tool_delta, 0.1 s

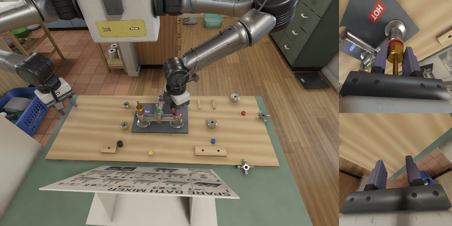R -414 466 416, 0 100 0, -68 0 -73, 40. L 4 509 431, 0 100 0, 52 0 -85, 31. Base. Camera 1485, -4 78 62, 100 5 0

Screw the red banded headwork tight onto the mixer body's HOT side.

R500500500 L500500502500500500511 B500500500
